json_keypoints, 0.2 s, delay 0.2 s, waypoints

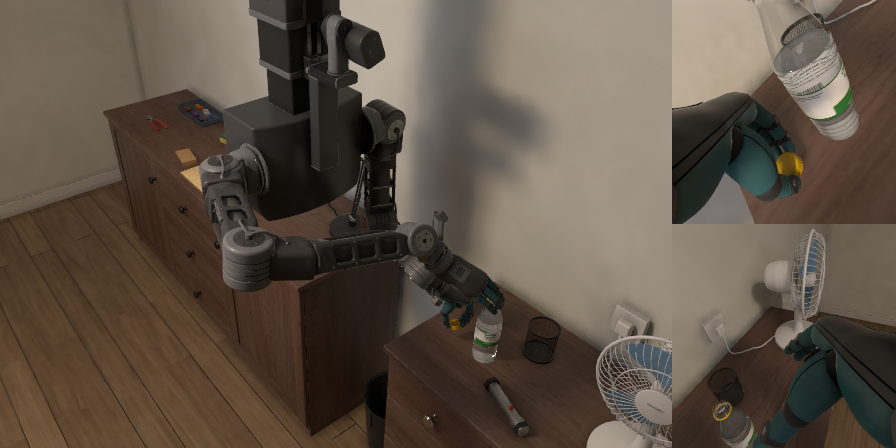R 538 101 1178, -13 56 -82, 99 15 -6, 96, tips 15 -12 123, 21 106 124, 4 106 125, -13 107 122. L 419 197 925, 1 -1 -100, -34 -94 0, 25, tips 15 -25 124, 24 -64 125, 6 -65 125, -10 -41 60. Base. Camera 1185 -816 2107, -64 51 -57, 62 78 0
{"right": {"points": [554.4, 33.1, 1275.9, 481.1, 91.9, 1181.4, 595.6, 109.3, 1174.7], "thumb": [15.0, -12.0, 123.1], "index": [21.1, 105.6, 124.2], "middle": [4.0, 106.2, 125.3], "ring": [-12.5, 106.7, 121.6]}, "left": {"points": [417.2, 197.2, 1044.5, 411.0, 175.6, 924.6, 426.3, 217.5, 924.5], "thumb": [15.0, -24.6, 124.2], "index": [23.8, -63.7, 125.3], "middle": [6.0, -64.8, 124.9], "ring": [-9.9, -40.6, 59.6]}, "base": [0.0, 0.0, 0.000]}

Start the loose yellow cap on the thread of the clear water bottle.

{"right": {"points": [554.4, 31.0, 1217.8, 477.8, 101.4, 1134.5, 591.9, 121.4, 1127.3]}, "left": {"points": [415.1, 270.8, 1110.3, 426.7, 255.9, 990.8, 441.6, 282.3, 992.8], "thumb": [15.9, -36.0, 121.7], "index": [22.7, -57.2, 123.6], "middle": [6.4, -59.3, 123.2], "ring": [-9.9, -41.6, 56.6]}}
